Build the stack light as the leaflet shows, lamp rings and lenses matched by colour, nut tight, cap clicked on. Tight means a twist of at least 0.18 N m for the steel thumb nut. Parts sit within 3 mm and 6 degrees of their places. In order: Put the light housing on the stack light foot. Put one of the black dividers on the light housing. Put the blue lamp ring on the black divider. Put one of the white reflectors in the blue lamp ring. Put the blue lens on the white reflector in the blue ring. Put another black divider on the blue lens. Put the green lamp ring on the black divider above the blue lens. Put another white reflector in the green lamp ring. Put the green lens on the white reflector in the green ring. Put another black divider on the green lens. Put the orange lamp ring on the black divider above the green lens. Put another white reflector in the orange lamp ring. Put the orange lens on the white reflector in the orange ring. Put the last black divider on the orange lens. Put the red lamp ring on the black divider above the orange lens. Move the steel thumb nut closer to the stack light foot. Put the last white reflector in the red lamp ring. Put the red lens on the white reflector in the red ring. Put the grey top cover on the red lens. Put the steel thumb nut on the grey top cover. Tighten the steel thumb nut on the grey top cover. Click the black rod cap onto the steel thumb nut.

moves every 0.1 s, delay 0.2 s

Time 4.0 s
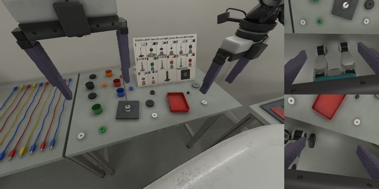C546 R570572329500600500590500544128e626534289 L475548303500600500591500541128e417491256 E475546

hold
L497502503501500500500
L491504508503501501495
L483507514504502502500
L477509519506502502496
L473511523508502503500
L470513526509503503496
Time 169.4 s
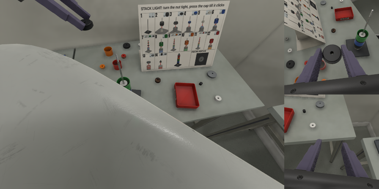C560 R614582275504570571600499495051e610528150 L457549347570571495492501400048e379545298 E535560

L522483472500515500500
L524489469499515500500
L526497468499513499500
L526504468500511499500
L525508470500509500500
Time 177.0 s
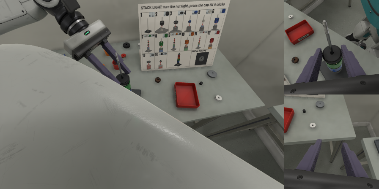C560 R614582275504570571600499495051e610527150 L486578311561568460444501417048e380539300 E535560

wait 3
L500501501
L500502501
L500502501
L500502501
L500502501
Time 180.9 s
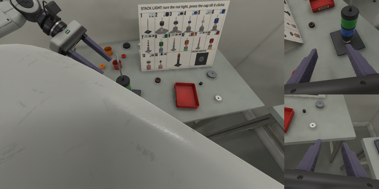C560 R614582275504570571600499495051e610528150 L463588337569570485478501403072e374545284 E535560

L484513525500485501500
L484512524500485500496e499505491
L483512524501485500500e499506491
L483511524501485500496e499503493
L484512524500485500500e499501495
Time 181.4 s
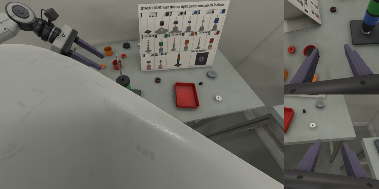C560 R614582275504570571600499495051e610528150 L454595351571571505506500400064e373546279 E535560

L484513524500485500496e500501497
L485517524500486501500e500501499
L487522523501487501496
L494526517500491500500
L499528511500495500500
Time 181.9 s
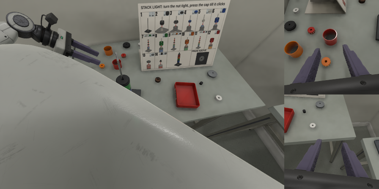C560 R614581275504570571600499495051e610527150 L445601363567571522531500405056e373546278 E535560

L503525505
L503521502
L503516501
L502511501500499500503
L501505500
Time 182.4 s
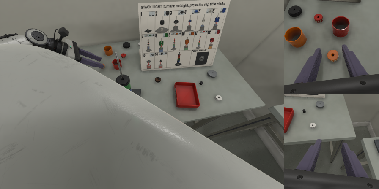C560 R614581275504570571600499495051e610527150 L445616368565571528539500408052e374547282 E535560

hold
L500500500500500500495
hold
hold
L501500500500500500505
hold
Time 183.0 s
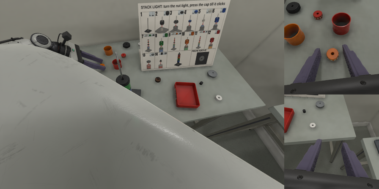C560 R614581275504570571600499495051e610527150 L445618369565571529540500408055e374547282 E535560

hold
hold
L500500499500500500496
hold
L499500500500500500496
hold
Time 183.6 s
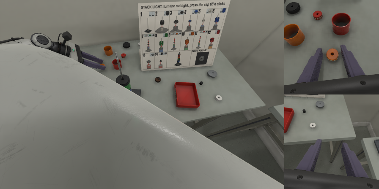C560 R614581275504570571600499495051e610527150 L446618368565571529540500408046e374547282 E535560

L500500501500500500496
hold
L500500500500500500496
hold
L500500500500500500496
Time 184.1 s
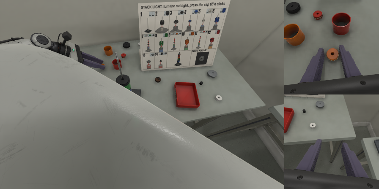C560 R614581275504570571600499495051e610527150 L445618369565571529540500408038e374547283 E535560

hold
L500500500500500500496
hold
L500500500500500500496
hold
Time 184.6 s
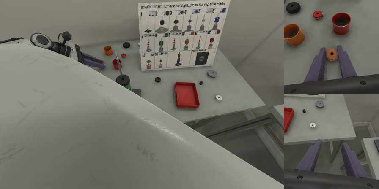C560 R614581275504570571600499495051e610527150 L445618369565571529540500408028e374547283 E535560

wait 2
L500492499500501500500
L500483498501502500500
L499475497501504501500
L499468495500505500500
L502463492500506500500e499500495
L504459489500508500500e500500497
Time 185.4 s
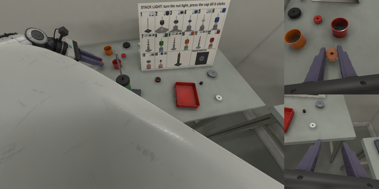C560 R614581275504570571600499495051e610527150 L445609368565571527536502407028e374545280 E535560

L508459486500510500500e500498501
L511461482500511500506e500497503
L513463479499513499500e501498506
L514463478499514499500e502497510
L515463478500514499500e502497511
